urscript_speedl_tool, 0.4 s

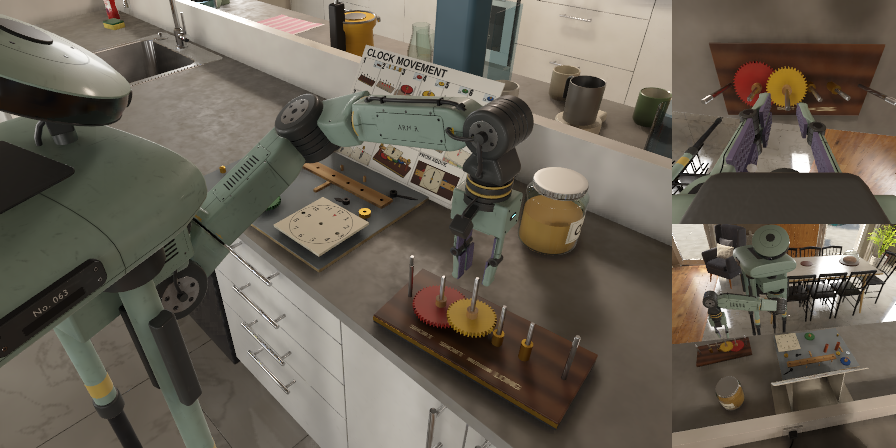R 197 562 616, 0 100 -1, 75 0 -66, 33. Base. Camera 719, -3 60 80, 100 5 0

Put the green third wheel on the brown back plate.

speedl(in_tool([0.019, -0.241, -0.035, -0.01, 0.00, 0.03]), a=5)
rq_move(185)
set_base([0.000, 0.000, 0.000])
